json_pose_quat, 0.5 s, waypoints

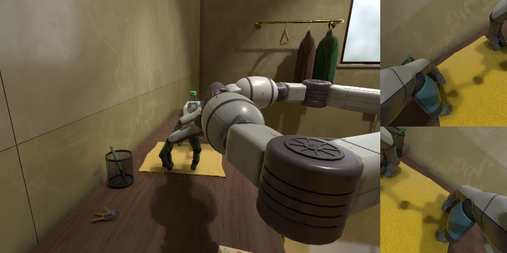R 830 418 23, 3 2 -100, 67 74 4, 60, tips 21 18 153, 30 98 155, 6 99 154. L 661 565 22, 2 1 -100, -67 -74 -2, 61, tips 21 -17 153, 29 -98 155, 6 -98 154. Camera 22 978 387, 79 -55 -28, -57 -82 0
{"right": {"position": [0.830, 0.418, 0.023], "rotation": [0.008, 0.360, 0.933, 0.016], "gripper": 0.060, "thumb": [0.021, 0.018, 0.153], "index": [0.030, 0.098, 0.155], "middle": [0.006, 0.099, 0.154]}, "left": {"position": [0.661, 0.565, 0.022], "rotation": [0.010, -0.933, 0.360, -0.009], "gripper": 0.061, "thumb": [0.021, -0.017, 0.153], "index": [0.029, -0.098, 0.155], "middle": [0.006, -0.098, 0.154]}}

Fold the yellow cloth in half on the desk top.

{"right": {"position": [0.830, 0.417, 0.017], "rotation": [0.007, 0.360, 0.933, 0.017], "gripper": 0.058, "thumb": [0.022, 0.020, 0.154], "index": [0.030, 0.096, 0.155], "middle": [0.006, 0.097, 0.154]}, "left": {"position": [0.661, 0.565, 0.017], "gripper": 0.058, "thumb": [0.021, -0.018, 0.153], "index": [0.030, -0.097, 0.155], "middle": [0.006, -0.096, 0.154]}}
